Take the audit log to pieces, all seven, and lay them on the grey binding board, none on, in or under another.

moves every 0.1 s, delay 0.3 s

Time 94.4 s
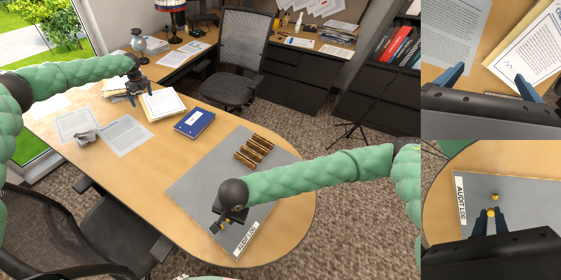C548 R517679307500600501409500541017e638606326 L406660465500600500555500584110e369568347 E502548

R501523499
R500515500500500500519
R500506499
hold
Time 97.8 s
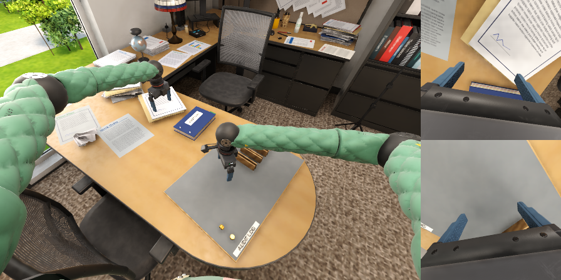C548 R515677371500600500482500598110e632606331 L433672467500600500555500584110e387576355 E502548

R495498562501526500500 L521506497
R495499561501524500500 L519506495e526510508
R495499562501523500500 L518507494
R495499561501521500500 L517506494
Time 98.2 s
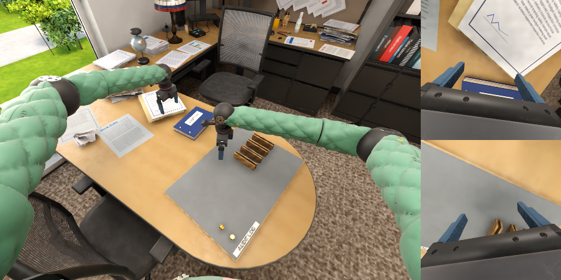C548 R513677395500600499516501599110e623606335 L442676467500600500555500584110e392578357 E502548

R492501557501515500500 L515505493
R489503552502508500500 L512504492
R484507542502503499500 L509503493
R480509533 L508502493
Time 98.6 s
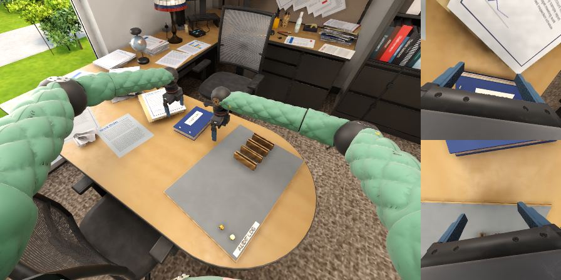C548 R511677425500600499551501586110e604606345 L450680465500600500555500584110e396580357 E502548

R481509520 L506501495
R486506511 L504500496
R493503504
hold
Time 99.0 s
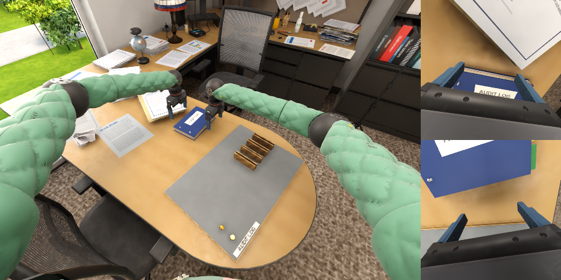C548 R504680441500600499555501583110e591604349 L454682463500600500555500584110e396580357 E502548

hold
L501498499
R500500499 L501499499
R498505500 L502505498
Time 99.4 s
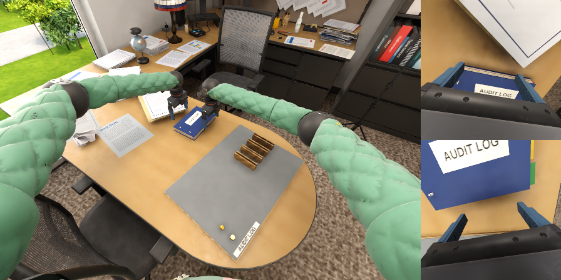C548 R501682444501600500555500584110e585605351 L455682462500600500555500584110e396581357 E502548

R497510500500500501500 L503510497
R496513501 L504513496
R498512502 L505510497
R496506502 L507506496
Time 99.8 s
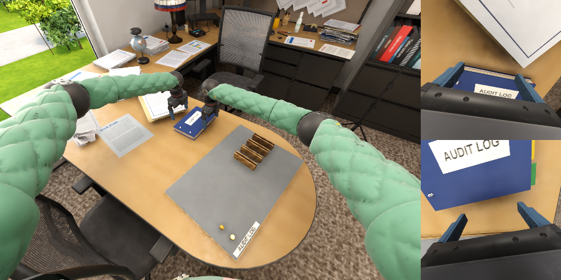C548 R500684445500600500555500584110e583606351 L455684462500600500555500584110e397583357 E502548

R495501502 L507501495
R494498502 L506498494e517505505
R496497502 L505496495
R497493502 L507492495
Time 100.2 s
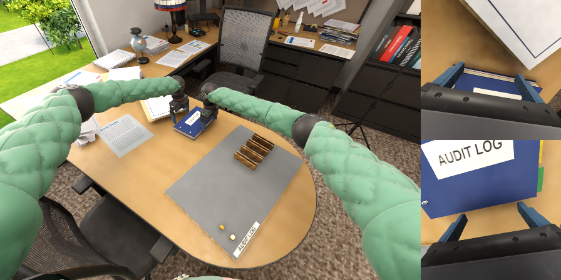C548 R499689446500600500555500584110e580607350 L457689461500600500555500584110e399585357 E502548

R497488501 L507488495
R496485501 L507487496
R496487501 L507489496
R496491501 L507492496
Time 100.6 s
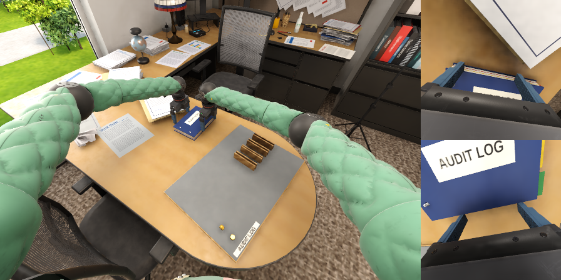C548 R498689446501600499554500584110e578606351 L457688460499600501554500584110e398583357 E502548

R496494501
hold
hold
R499490496 L510492490
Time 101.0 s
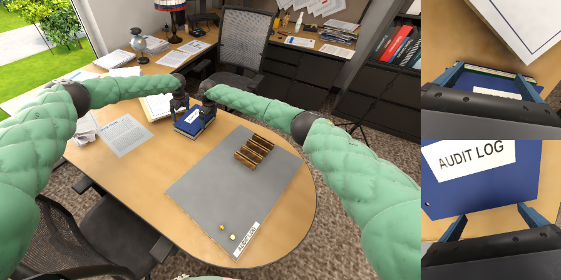C548 R498685446501600499554500584110e579605352 L457684460499600501554500584110e397581357 E502548

R503484488 L514487483
R510484476 L521486471
R515489465 L526491461e496501498
R520493457501503502500 L531494453499503498500e496501499
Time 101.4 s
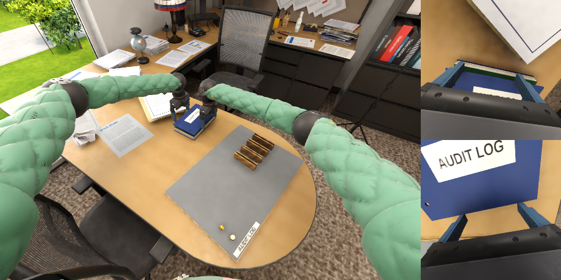C548 R499683444501600499554500584110e584604351 L459682457499600501554500584110e395579356 E502548

R521496453 L533496451e496502498
R523498451500503501500 L535499449498503499500e499505498
R522498452500504501500 L534499450498504499500e503507500
R522498452 L534498449e503505500
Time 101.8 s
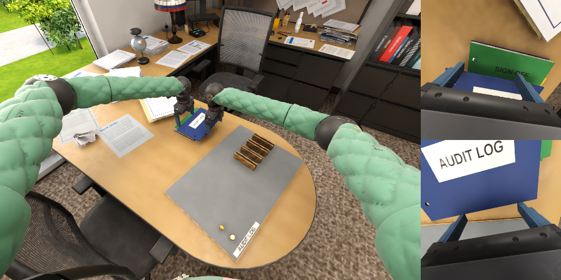C548 R507681429501600500555499584110e598606347 L467680444499600502555499584110e389577355 E502548

R522498451500503502500 L534498448498503498500e503505500
R521497451501503502500 L533499448498504498500e505506501
R522497451501504502500 L534499448e508508502
R522498451 L534498448498503498500e508507502
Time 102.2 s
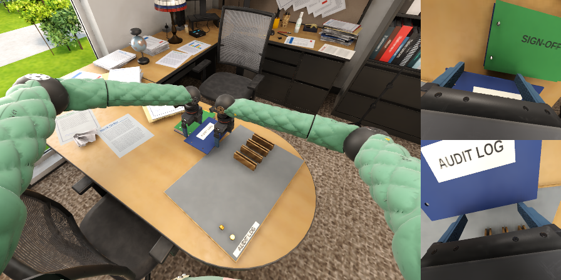C548 R519681406502600500558499582110e622609335 L480680422498600501557500582110e384575354 E502548

R521498452500503502500 L533498449498503498500
R521498451500504502500 L533499448498504498500
R521497452 L533499449499504498500
R521498452500503502500 L533499448499503498500e516509505
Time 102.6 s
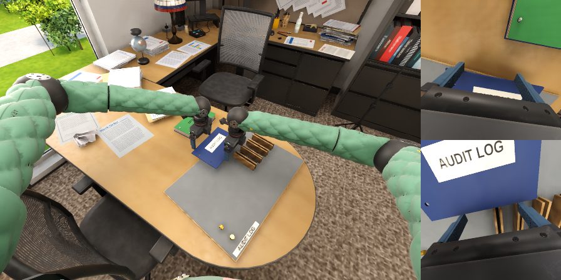C548 R530681385501600500560499580110e639609323 L491680402498600501560500580110e385575355 E502548

R521498451500503502500 L533499448499503498500e517509505
R521497452500503502500 L533498448499503497500e519511505
R521497452500503502500 L533498448498503497500e520512505
R521498451500503502500 L532499447498503497500
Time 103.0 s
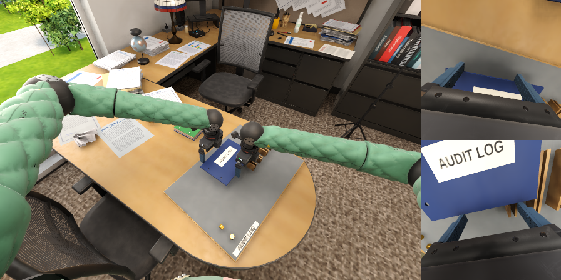C548 R541681364501600500563499578110e653608310 L503680382498600501563500578110e389577357 E502548

R520498452501503502500 L532499448499503498500
R519499454501503502500 L531500449499503498500
R519501456 L530502451499503497500
R515507462500502502500e518491472 L526508457e525518502
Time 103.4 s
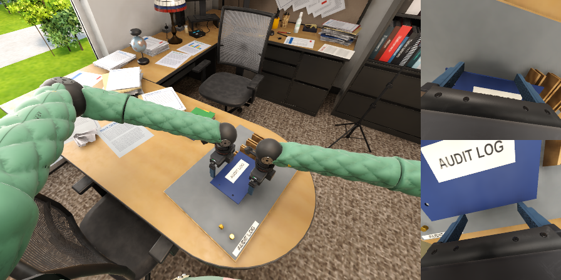C548 R552681343502600500565499576109e666605295 L514680363498600501565501576110e397581359 E502548

R512514469 L522514463
R504520483 L515520477
R498523495 L508525488
R495519501 L505521494
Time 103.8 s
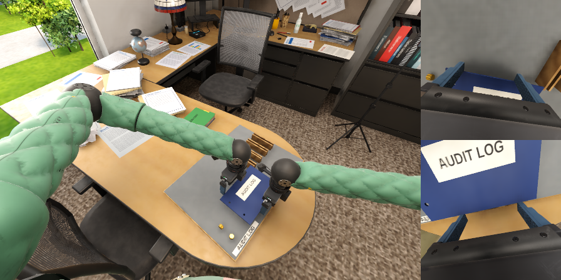C548 R560684328502600500567499575109e672602285 L523683348498600501567501575110e405586361 E502548

R494513502 L504514495
R495505502 L505505495
hold
hold
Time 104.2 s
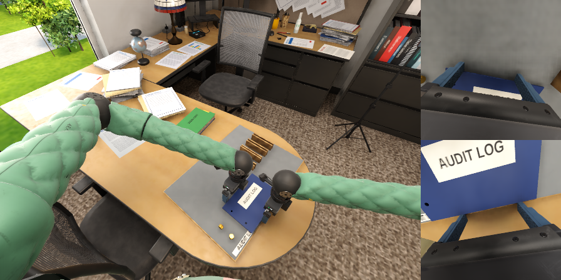C548 R562694324502600499567499575109e673605280 L524693345498600501567501575110e409593359 E502548

R498501499 L502499497
R500501497 L500499500
R501500495501501501500 L498498501
R502498495 L497496501
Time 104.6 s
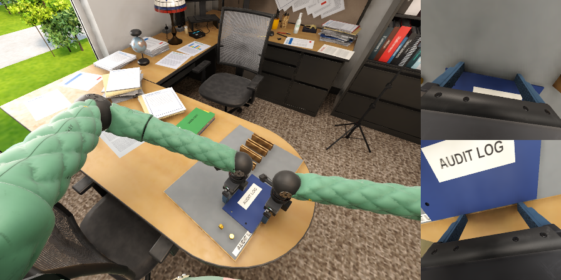C548 R562694325501600499567500575109e673605280 L524694345498600501567501575110e409594360 E502548

R502490496 L497488500
R500479500 L497479502
R494469509 L494469509e494479505
R488466519e494493521 L488465519
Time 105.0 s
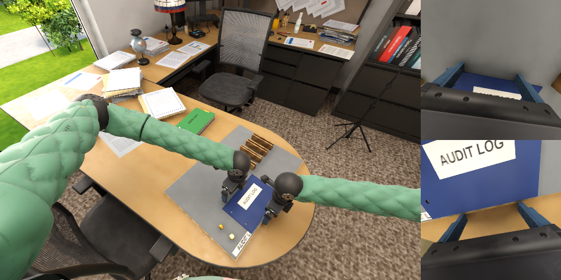C548 R563693323500600500567500574110e675604278 L524693345500600500567500574110e407593359 E502548

R480472535500499500500e485499533 L480472533
R474483546e476507540 L473484544499499500500
R471492552500498500500e470512543 L469493551500498500500
R471496554500497500500e468512543 L468497552500497500500
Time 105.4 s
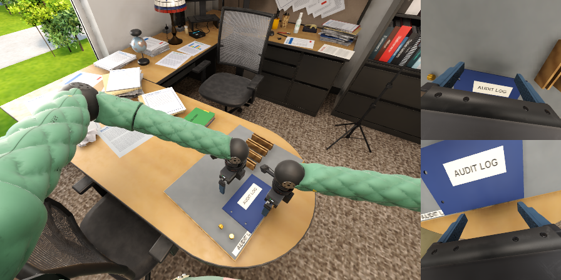C548 R558680332500600500567500574110e672601286 L519679354500600500567499574110e400582361 E502548

R470498555e465511543 L468498552500497501500
R470498555501498500500 L468498553501498500500
R471498554501497500500 L468498552501498500500
R470498556501497500500 L466498552500497500500
